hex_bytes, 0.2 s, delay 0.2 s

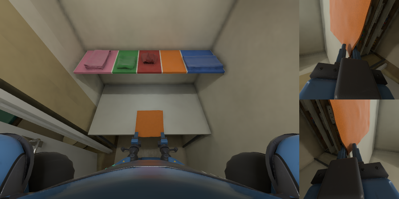R 108 865 248, 1 53 85, 0 -85 53, 22. L -109 859 249, 0 53 85, -1 85 -53, 22. Base. Head 0 54. Camera 1694, 0 81 58, 100 0 0

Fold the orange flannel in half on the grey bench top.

8007F07E4800800800F048018187F6800800800FF1800800800800800
